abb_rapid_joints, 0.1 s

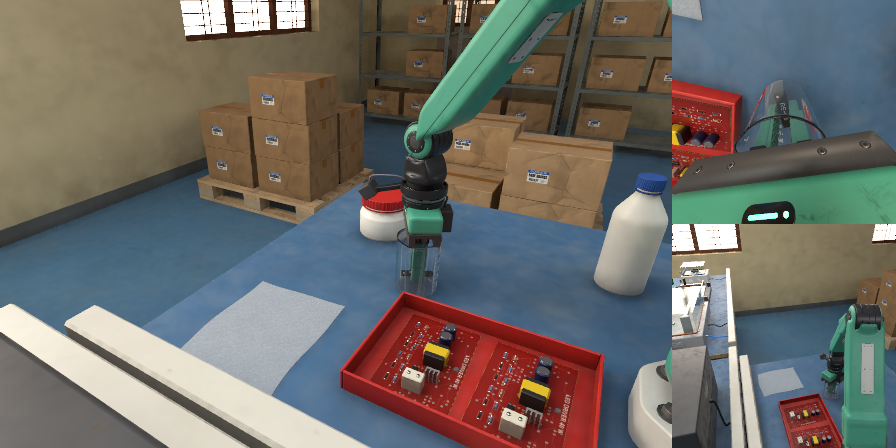R joints 17 27 117 36 -44, 388 -117 33, 0 0 -100, 46 -89 0, 15. Camera 182 468 419, 47 -76 -44, -85 -52 -1
MoveAbsJ [16.8,26.9,116.8,36.2,-44.0], vmax, fine, tool0;
g_MoveTo 15.4;

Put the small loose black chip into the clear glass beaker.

MoveAbsJ [16.8,27.9,116.9,35.0,-44.0], vmax, fine, tool0;
g_MoveTo 30.4;
